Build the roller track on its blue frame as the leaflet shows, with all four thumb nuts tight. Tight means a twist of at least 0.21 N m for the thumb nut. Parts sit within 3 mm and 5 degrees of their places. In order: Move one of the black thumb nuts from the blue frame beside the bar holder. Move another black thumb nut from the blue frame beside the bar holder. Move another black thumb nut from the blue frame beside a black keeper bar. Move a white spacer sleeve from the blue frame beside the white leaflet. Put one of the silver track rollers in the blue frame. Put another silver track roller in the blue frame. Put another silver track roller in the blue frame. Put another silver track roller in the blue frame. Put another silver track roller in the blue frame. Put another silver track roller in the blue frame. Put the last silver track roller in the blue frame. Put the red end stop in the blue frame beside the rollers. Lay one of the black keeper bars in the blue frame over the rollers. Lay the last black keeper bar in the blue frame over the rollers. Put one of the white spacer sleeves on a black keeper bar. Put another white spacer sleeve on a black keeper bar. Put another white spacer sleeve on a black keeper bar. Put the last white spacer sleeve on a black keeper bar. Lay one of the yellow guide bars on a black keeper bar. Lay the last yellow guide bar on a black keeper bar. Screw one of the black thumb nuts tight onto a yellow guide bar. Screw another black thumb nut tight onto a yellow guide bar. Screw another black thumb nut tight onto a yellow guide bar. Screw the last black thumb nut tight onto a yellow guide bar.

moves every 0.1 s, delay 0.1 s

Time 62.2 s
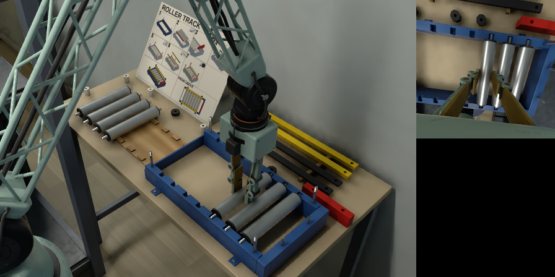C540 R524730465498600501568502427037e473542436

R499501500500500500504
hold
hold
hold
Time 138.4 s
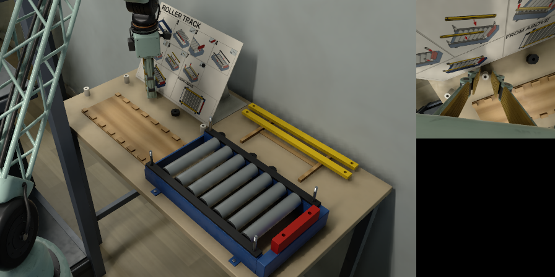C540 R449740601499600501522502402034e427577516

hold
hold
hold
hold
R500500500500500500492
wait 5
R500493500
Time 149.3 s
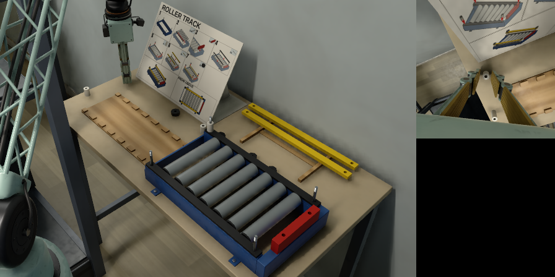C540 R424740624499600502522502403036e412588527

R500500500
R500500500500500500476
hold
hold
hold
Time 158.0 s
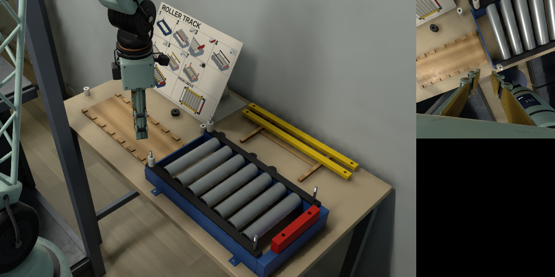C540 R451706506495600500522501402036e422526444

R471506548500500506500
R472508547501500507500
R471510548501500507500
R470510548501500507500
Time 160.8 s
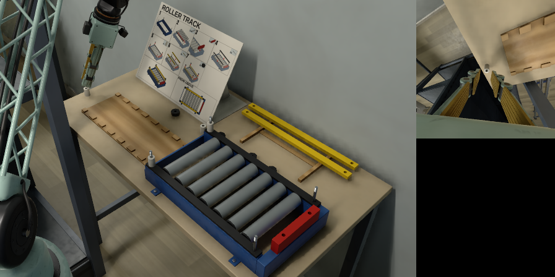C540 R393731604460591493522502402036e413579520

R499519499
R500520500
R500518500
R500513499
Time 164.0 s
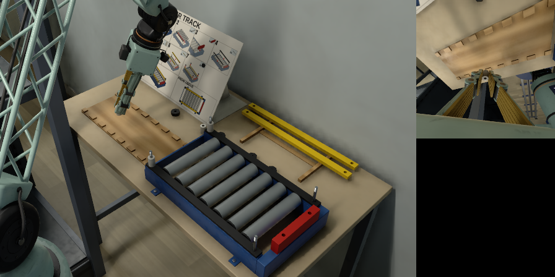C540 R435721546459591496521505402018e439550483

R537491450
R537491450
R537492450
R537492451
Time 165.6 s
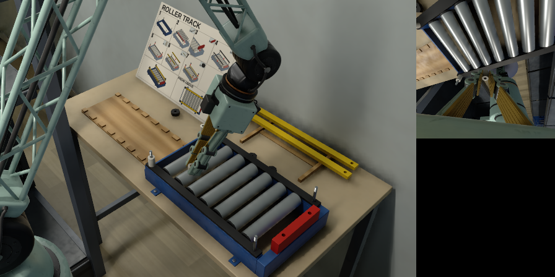C540 R494708466459591496521505402018e466538434

R537491450
R538492450
R539494451
R538496453
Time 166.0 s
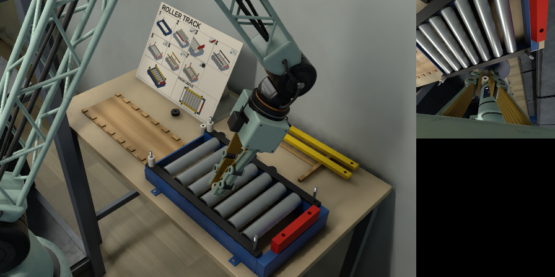C540 R509704445459591496521505402018e471537422

R536498456
R533500459
R527504466
R520508473
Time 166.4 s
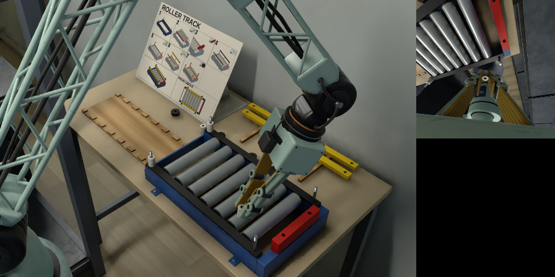C540 R525703424459591495521504402018e481541411

R512511483
R506511492
R502507498
hold
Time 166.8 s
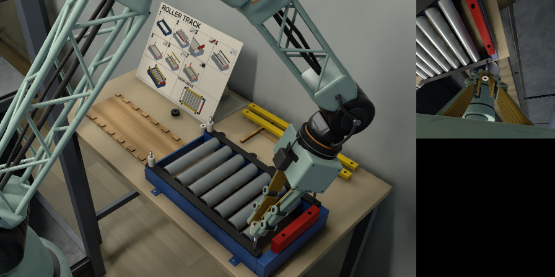C540 R529707418459591494521503402018e484543410

hold
hold
hold
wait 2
R501503501
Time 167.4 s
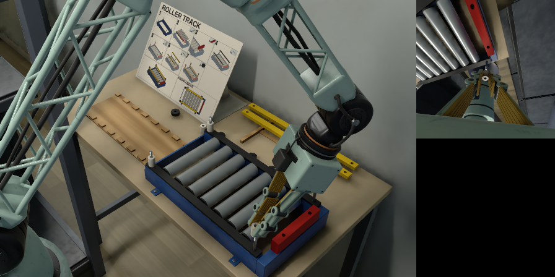C540 R529707418460591493522502402018e484543410

R502506501
hold
R500502500
R500503500
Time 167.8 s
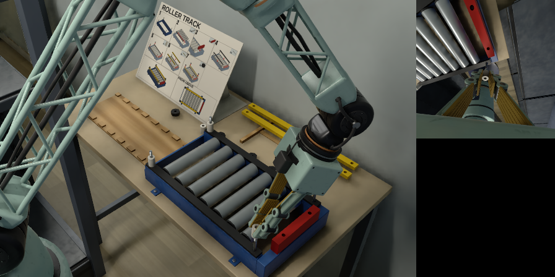C540 R530709419459591493522502402018e486544410

R500506500
R500505500
hold
hold
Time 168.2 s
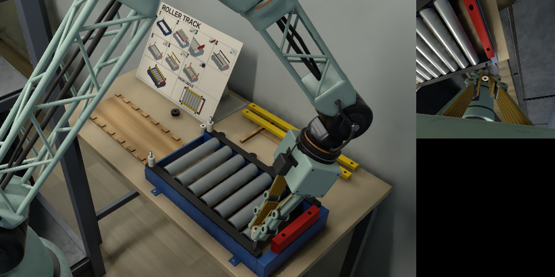C540 R530711418460591493522502402018e486545411

R500506500
R500512500
R500518500
R499521500
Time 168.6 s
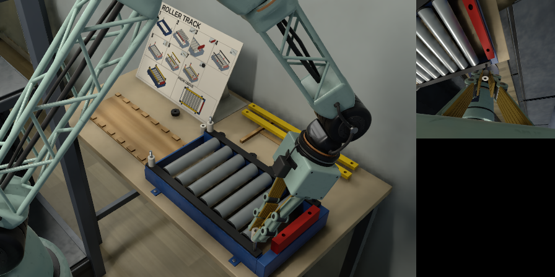C540 R530713418460591493522502402018e488546411

R499520500
R499516500
R500511500
R500508500
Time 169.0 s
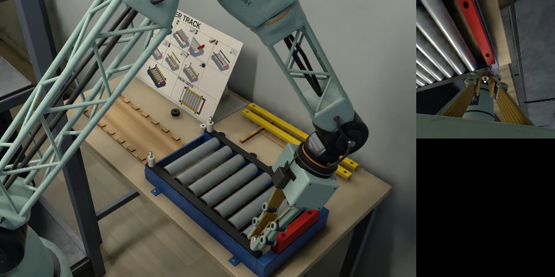C540 R530721418459591493522502402018e493550412

hold
hold
hold
R500500500500500500514
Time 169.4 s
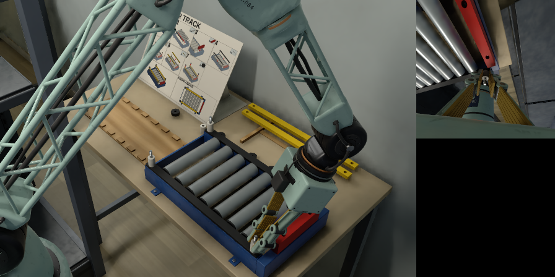C540 R530723418460591493522502402018e494551412

R500500500500500500509
hold
hold
hold
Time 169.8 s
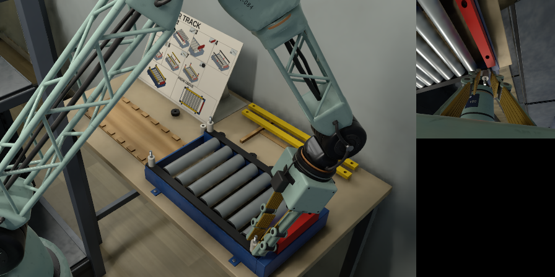C540 R530723418460591493522502402028e494551412

hold
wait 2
R500493500
R500485500500500500508
R500473502
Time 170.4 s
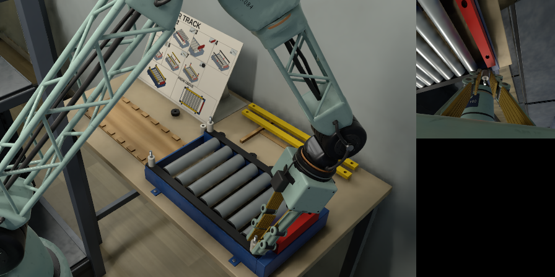C540 R530721418460591493522502402028e492549412

R499465506500499500500
R495464517500497499500
R492468531500495498500
R488476543501493497500
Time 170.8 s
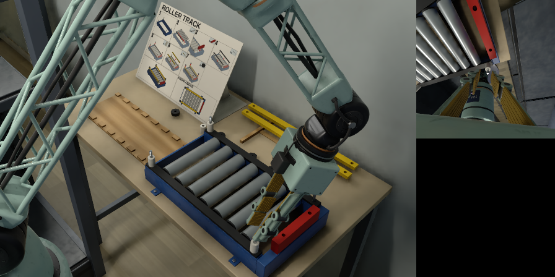C540 R529707423462592492524502403036e481541414

R487485550501491497500
R486493553502491496500
R486499555503491496500
R485500553503491496500
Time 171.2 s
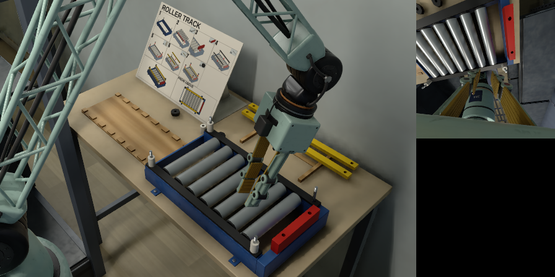C540 R523702444469594488536500407036e471538425

R487501553504491497500
R486502553504491497500
R486504552505491496500
R486504553505491496500
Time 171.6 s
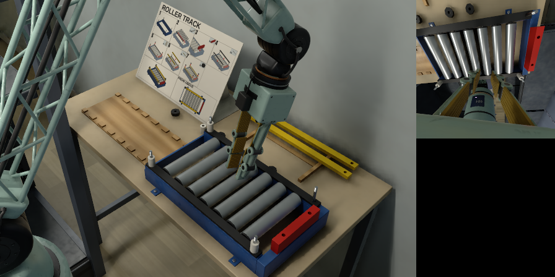C540 R518702466476596487549500413036e464537436

R487502552505491496500
R487502552505492497500
R486501553505492497500
R486502555506491497500
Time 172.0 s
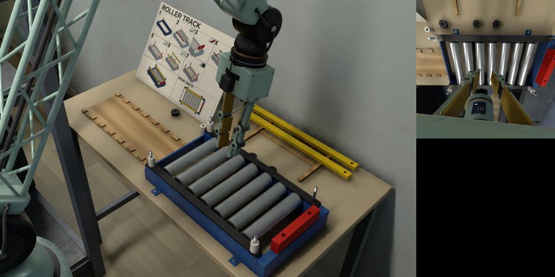C540 R512703487484598488560500420036e458538446

R485503555506491496500
R485503554506491496500
R485503555506491497500
R486504555506491497500
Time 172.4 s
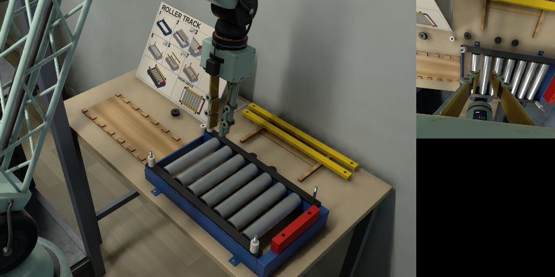C540 R507704507490599490569500428036e454539454

R487506553506491497500
R486508552506491497500
R486513551506491498500
R488520548506492498500
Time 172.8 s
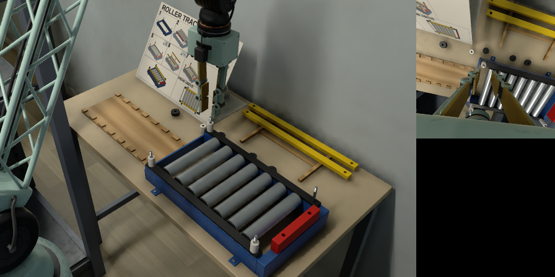C540 R501706529495600495578500438036e450543465

R491527542506493498500
R494534530505495499500
R497539517503497499500
R499537507
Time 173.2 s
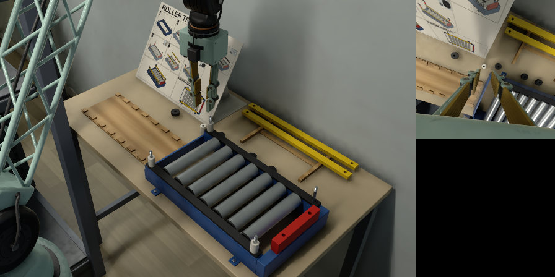C540 R497716546498600498584501446036e450550477

R499532502
R500523500
R501515500502500500500
R500506500
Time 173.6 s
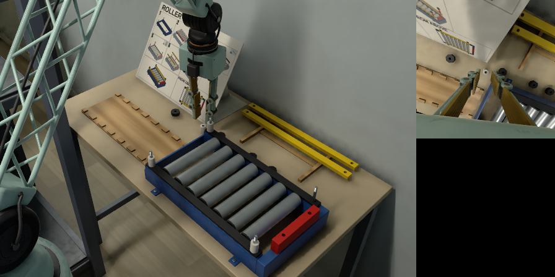C540 R497730548498600500585501447036e454557484

hold
hold
hold
hold
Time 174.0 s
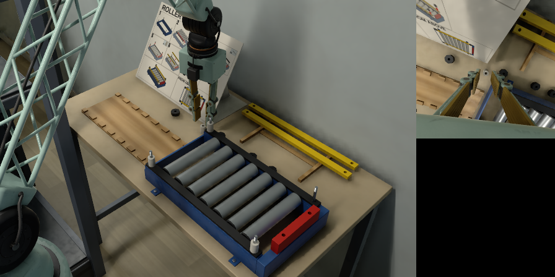C540 R497731548499600501585502447036e454557483

R500506500
R500513499
R500519500
R500520500
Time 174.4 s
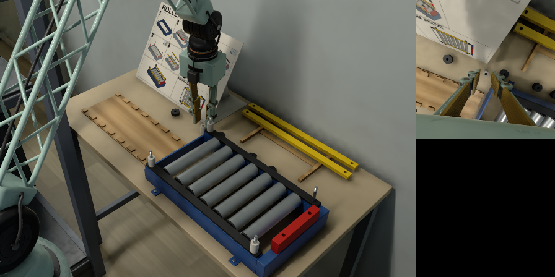C540 R497734548498600501585502447036e455558484

R500516500
R500510500
R500505500
hold
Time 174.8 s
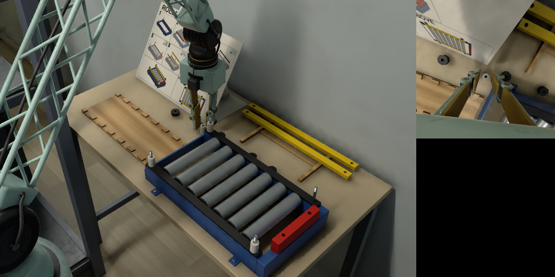C540 R497740548498600501585502447036e457562488

hold
R500499500500500500477
hold
hold
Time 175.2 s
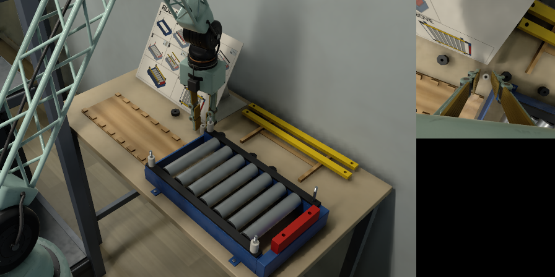C540 R497740548498600501585502447035e457562488

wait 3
R500500500500500500492
hold
hold
R500492500
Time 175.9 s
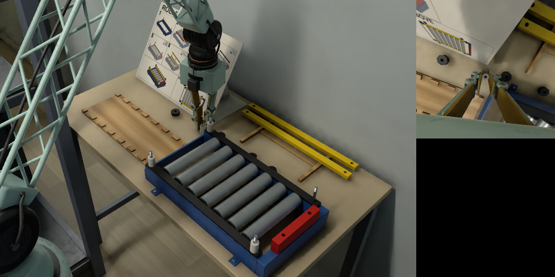C540 R497740548498600501585502447019e457562488

R500482500
R501467497
R504458494
R509452486
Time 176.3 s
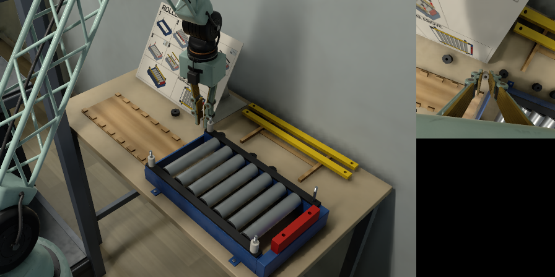C540 R497731547499600501585501447019e455558484

R515453480
R523459473
R528465467
R532477461
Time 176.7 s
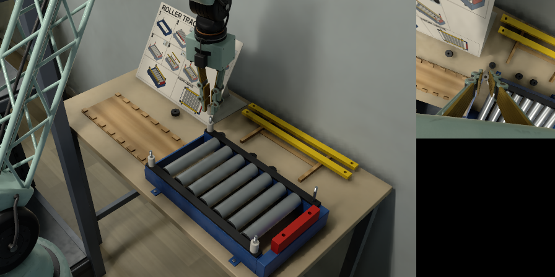C540 R505711537499600502585502447019e452545467

R534485458
R536493456
R536496455
R537498454
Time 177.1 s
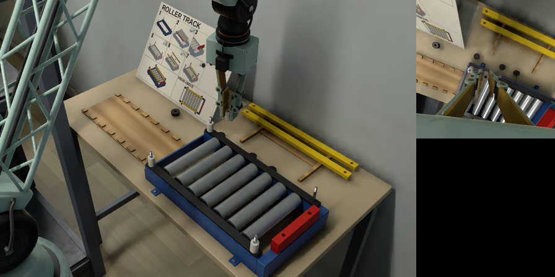C540 R520706519498600502585503447019e458542456

R538499455
R538499455
R538500455
R537500454
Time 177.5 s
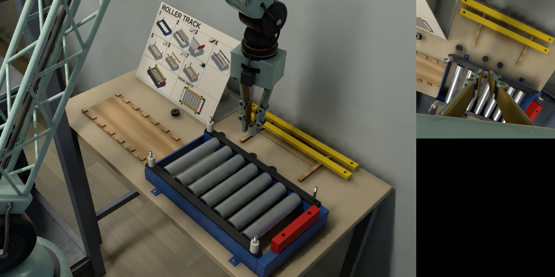C540 R535705500497600502585503447019e466542446

R537499455
R536498455
R536498454
R537500454
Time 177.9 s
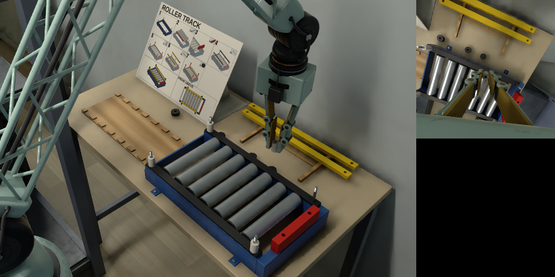C540 R550704482497600502585503447019e473542436

R537502455
R535503457
R531503461
R526504467
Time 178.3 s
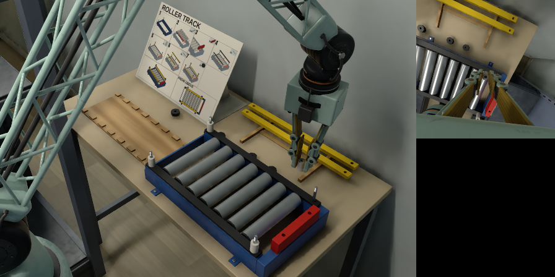C540 R564705464497600502585504447019e481545428

R521506474
R513509484
R505510492
hold
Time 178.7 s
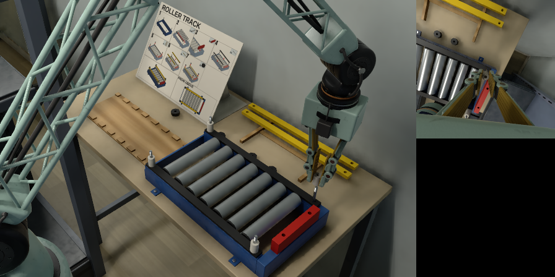C540 R570708456498600501585503447019e485547425

R500502499
hold
hold
hold
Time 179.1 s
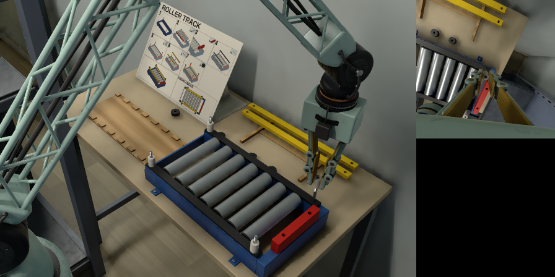C540 R570708456498600501585502447019e485547425

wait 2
R500501500
R501503501
R501507501
R501509501
hold
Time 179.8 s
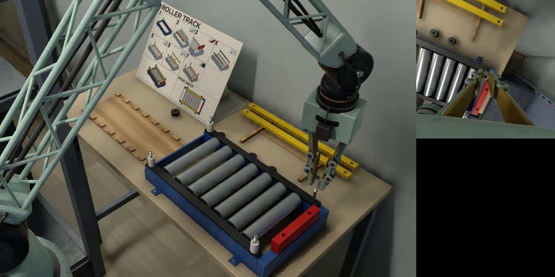C540 R570710456498600501585502447019e486548426

R500502500
hold
hold
R500505500
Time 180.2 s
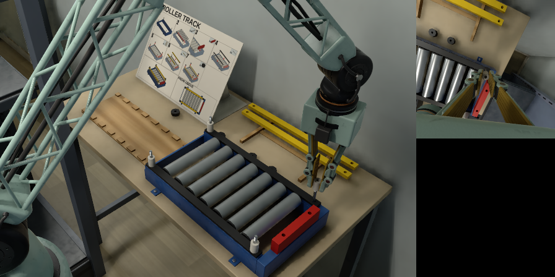C540 R570711457499600501585502447019e487548426

R500511500
R499518500
R499520500
R499518500
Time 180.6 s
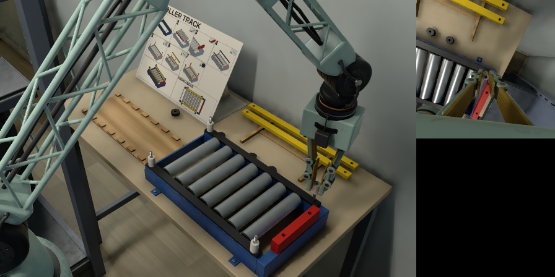C540 R570716457498600501585502447019e490551427

R500515500
R500511500
R500509500
hold
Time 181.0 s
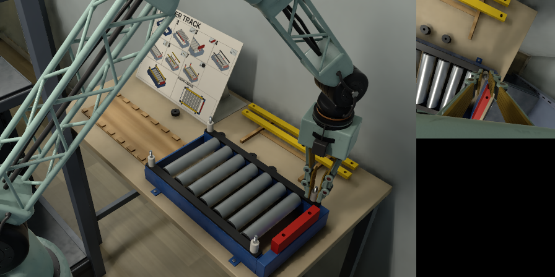C540 R570722457498600500585502447019e493553428

hold
hold
R500500500
R500500500500500500515
R500500500500500500509
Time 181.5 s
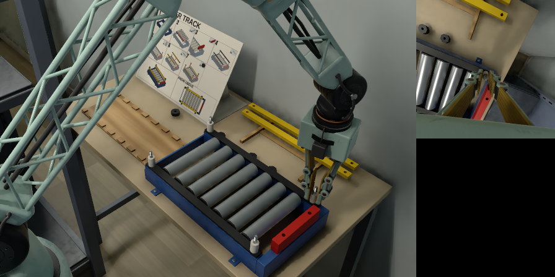C540 R570723457498600501585502447019e493553428

hold
hold
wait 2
R500493500
R500484500
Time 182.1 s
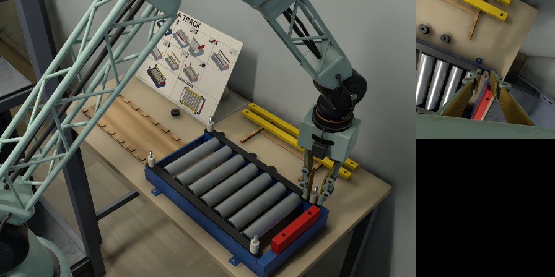C540 R570723457498600501585502447028e493553428

R501475500500500500504
R501472501
R501475504500498500500
R501481510500496500497
